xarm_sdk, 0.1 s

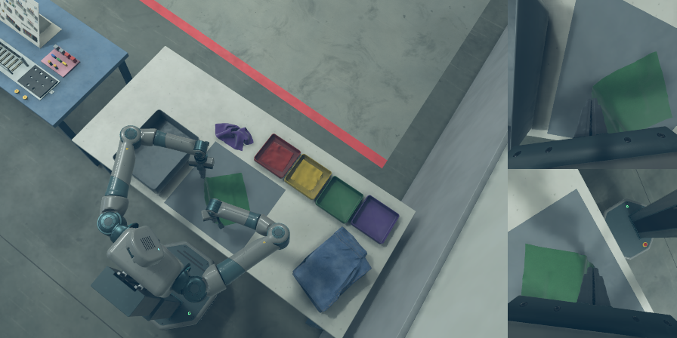R 410 -60 894, -4 3 -100, -78 63 5, 2. L 572 145 894, -18 -13 -98, 46 -89 3, 1. Base. Camera 105 -418 2976, 30 16 -94, 58 -81 5
right.set_servo_cartesian([410.4, -60.4, 893.9, 176.9, 0.0, -129.0])
right.set_gripper_position(11)
left.set_servo_cartesian([572.4, 144.7, 893.6, 178.0, 12.7, 26.8])
left.set_gripper_position(8)
base.move(0.0, 0.0, 0.0)

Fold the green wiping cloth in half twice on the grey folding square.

right.set_servo_cartesian([422.8, -71.4, 906.6, 175.2, 0.1, -129.0])
right.set_gripper_position(3)
left.set_servo_cartesian([585.0, 134.2, 907.4, 181.1, 15.4, 37.4])
left.set_gripper_position(0)
